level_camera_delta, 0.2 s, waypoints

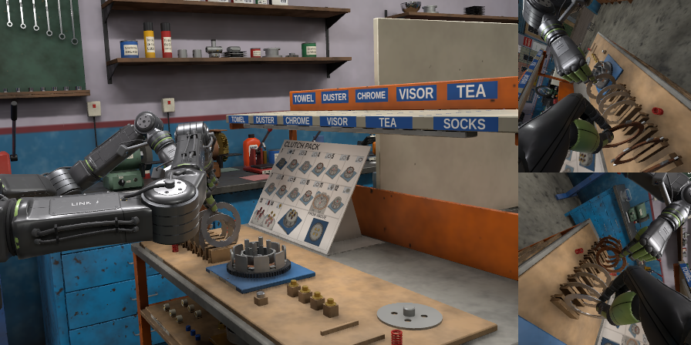R -124 251 1255, 42 87 25, -50 0 87, 0, tips 15 42 124, 17 53 125, 6 44 67, -10 40 59, -21 40 54. L -201 241 1405, 33 93 18, -49 0 87, 0, tips 15 -40 124, 17 -53 126, 7 -44 66, -10 -41 58, -21 -40 53. Base. Camera 398, -1 14 99, 100 5 0

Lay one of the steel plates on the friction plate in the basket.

R485461491500499500500t501510496i501490496m500500498r500501498l500501498 L488466493500500500501t501489496i502512496m500500498r500500499l500499498 B500500500
